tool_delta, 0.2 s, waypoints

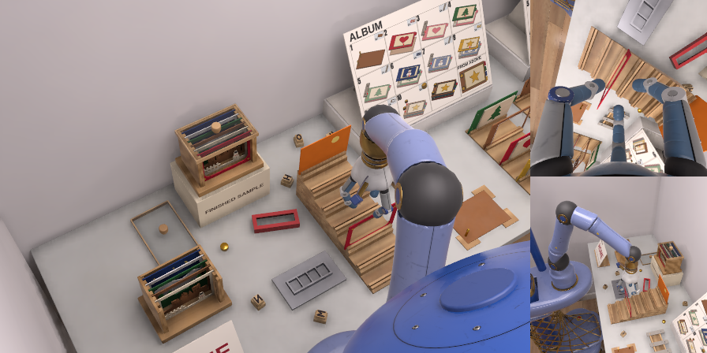R 220 1235 845, 2 100 -4, -52 4 85, 46, tips 0 -31 147, 27 16 147, -27 15 146. Base. Camera 1424, 0 80 60, 100 0 0

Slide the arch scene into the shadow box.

R483498527500499500499t500500500i500501500m500500500
